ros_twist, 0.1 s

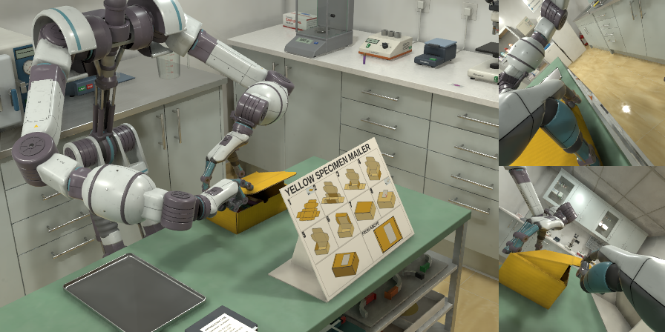R 763 -146 979, 1 62 -79, 2 79 62, 0, tips 44 96 117, 40 135 150, 8 50 80. L 564 -8 946, 10 -2 -99, 15 99 0, 119, tips 22 13 152, 30 -129 154, 6 -129 155. Base. Camera 1962 -1328 1905, -63 65 -42, 72 69 -2

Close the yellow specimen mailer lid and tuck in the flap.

right_twist: {linear: {x: 0.010, y: -0.004, z: 0.028}, angular: {x: 0.00, y: 0.00, z: 0.00}}
right_gripper: {position: 0.000}
right_thumb: {thumb_x: 0.000, thumb_y: 0.000, thumb_z: 0.000}
right_index: {index_x: 0.000, index_y: 0.000, index_z: 0.000}
right_middle: {middle_x: 0.000, middle_y: 0.000, middle_z: 0.000}
left_twist: {linear: {x: 0.000, y: 0.000, z: 0.000}, angular: {x: 0.00, y: 0.00, z: 0.00}}
left_gripper: {position: 0.119}
left_thumb: {thumb_x: 0.000, thumb_y: 0.000, thumb_z: 0.000}
left_index: {index_x: 0.000, index_y: 0.000, index_z: 0.000}
left_middle: {middle_x: 0.000, middle_y: 0.000, middle_z: 0.000}
cmd_vel: {linear: {x: 0.000, y: 0.000}, angular: {z: 0.00}}
